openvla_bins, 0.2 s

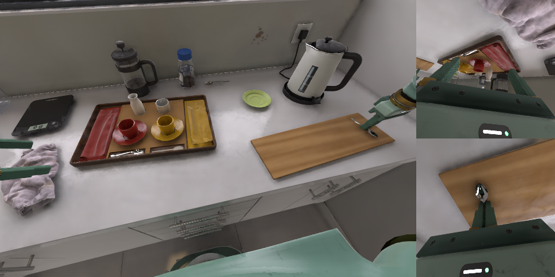R 607 -47 581, -3 54 84, -96 21 -17, 4. L -431 45 374, 39 7 92, -79 -48 38, 109. Base. Head -12 52. Camera 453, 0 -62 -79

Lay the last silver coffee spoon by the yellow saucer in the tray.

127 123 122 128 128 128 0 128 128 128 128 128 128 252 128 128 128 128 128
